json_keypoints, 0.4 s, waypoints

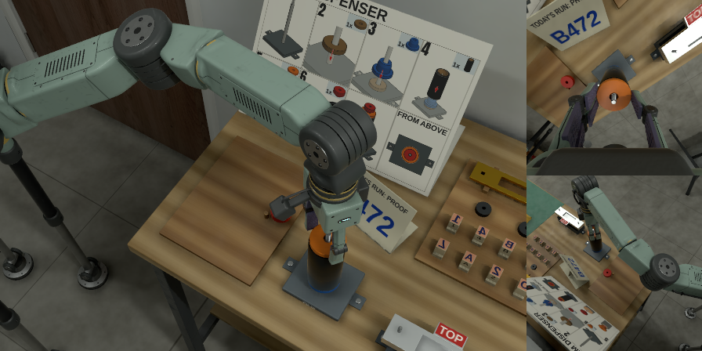R 849 -101 175, 0 0 -100, 50 -87 0, 54. Camera 871 -544 1005, -14 54 -83, 98 19 -4
{"arm": {"points": [849.3, -101.4, 295.0, 830.9, -69.3, 175.0, 867.8, -133.3, 174.9]}}

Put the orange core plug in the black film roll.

{"arm": {"points": [849.2, -101.4, 293.9, 827.3, -63.5, 174.0, 871.1, -139.2, 173.9]}}
